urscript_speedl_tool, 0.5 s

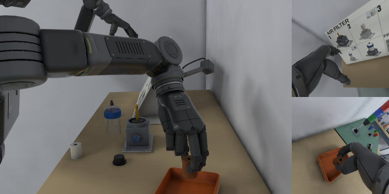R 74 282 541, 0 100 0, 30 0 -95, 22, tips 15 29 124, 23 65 125, 7 65 125, -10 43 55, -22 42 51. L -105 118 1293, 0 100 0, -97 0 -23, 96, tips 15 12 123, 21 -106 124, 4 -106 125, -13 -107 122, -28 -104 102. Base. Camera 357, -1 26 97, 100 4 0

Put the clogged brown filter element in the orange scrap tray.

speedl(in_tool([-0.001, 0.001, 0.083, 0.00, 0.00, 0.00]), a=5) # right
rq_move(196) # right
set_thumb([-0.006, -0.047, 0.014]) # right
set_index([0.003, 0.024, 0.006]) # right
set_middle([0.001, 0.022, 0.008]) # right
set_ring([0.000, 0.000, 0.000]) # right
set_little([0.000, 0.000, 0.000]) # right
speedl(in_tool([0.000, 0.000, 0.000, 0.00, 0.00, 0.00]), a=5) # left
rq_move(0) # left
set_thumb([0.000, 0.000, 0.000]) # left
set_index([0.000, 0.000, 0.000]) # left
set_middle([0.000, 0.000, 0.000]) # left
set_ring([0.000, 0.000, 0.000]) # left
set_little([0.000, 0.000, 0.000]) # left
set_base([0.000, 0.000, 0.000])
